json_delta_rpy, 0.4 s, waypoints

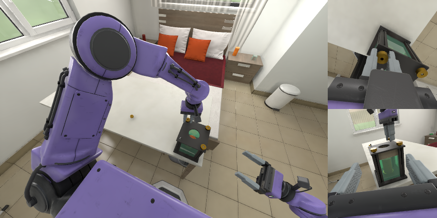R 356 -228 189, 28 96 4, 96 -28 0, 94. L 478 44 192, 0 0 -100, 27 -96 0, 24. Base. Camera 120 30 691, 58 25 -77, 39 -92 0

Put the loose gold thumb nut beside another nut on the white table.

{"left": {"position": {"x": -0.1, "y": 0.3, "z": 2.4}, "grip": 0.20}, "base": {"forward": 0.2, "left": -0.1, "turn_left": 0.0}}
